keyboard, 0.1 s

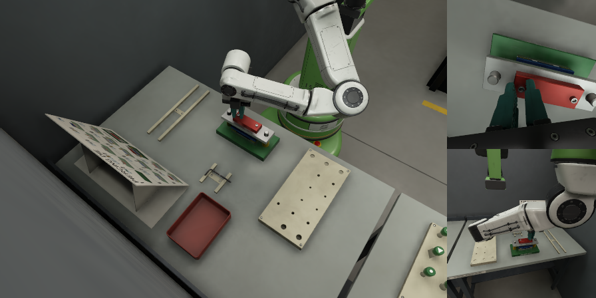R -1 871 693, 0 100 0, 97 0 -23, 16. Base. Camera 993, -5 85 53, 100 6 0

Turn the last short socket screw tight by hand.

> q12
